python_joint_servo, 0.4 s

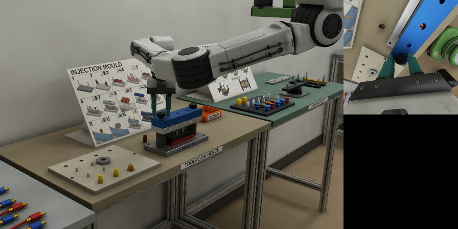R joints -46 73 88 93 -73 -93 -162, 808 -27 142, 0 0 -100, -90 -43 0, 37. Torso joints 529. Base. Camera 229 1244 570, 37 -88 -30, -92 -40 2
arm.servo_j([-0.810, 1.272, 1.542, 1.630, -1.279, -1.616, -2.827])
arm.gripper.move(0.037)
torso.move(0.529)
base.move(0.000, 0.000, 0.000)

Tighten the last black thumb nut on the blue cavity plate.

arm.servo_j([-0.810, 1.270, 1.540, 1.635, -1.270, -1.617, -2.861])
arm.gripper.move(0.015)
